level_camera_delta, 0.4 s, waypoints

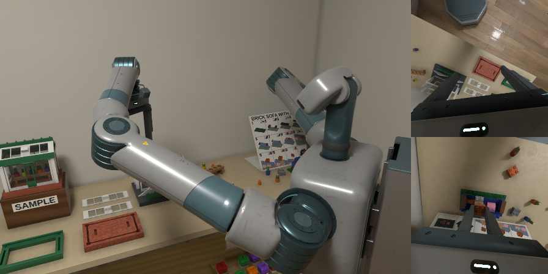R 533 651 1506, 0 100 -1, -92 -1 -40, 30. L -247 397 984, 0 100 0, -56 0 -83, 128. Base. Camera 1561, -1 35 94, 100 2 0

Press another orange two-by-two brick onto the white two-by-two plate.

R500507503501500500470 L499500500500500500500 B500500500
